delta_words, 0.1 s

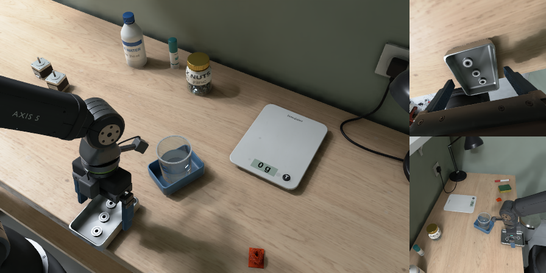R -223 722 413, -13 97 -21, 85 0 -53, 110. Camera 759, -2 77 64, 100 2 0

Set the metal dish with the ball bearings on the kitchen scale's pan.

R down 15 tipaway 0
